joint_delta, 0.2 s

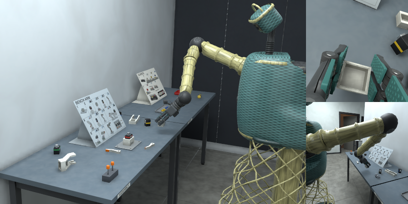R joints 112 23 46 126 38 65 121, 686 -20 88, 68 3 -73, 5 -100 1, 41. Torso joints 659. Base. Camera 98 2040 764, 29 -92 -25, -95 -31 3

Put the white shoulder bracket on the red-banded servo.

R509493504480487423435490 B500500500
